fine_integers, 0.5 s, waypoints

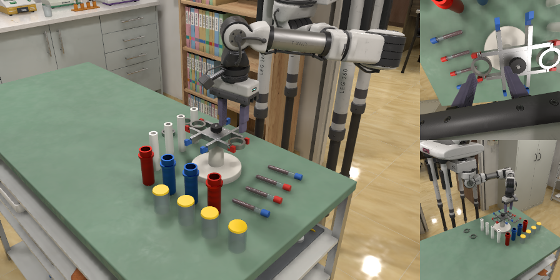R 672 53 163, 0 -1 -100, -5 -100 1, 50. Base. Camera 1400 505 608, -71 -50 -50, -58 81 0
67152,5343,16308,31310,-834,-42,4995,0,0,0

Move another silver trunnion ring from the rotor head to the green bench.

67534,6751,14105,31349,-1839,-28,4995,-14,10,0
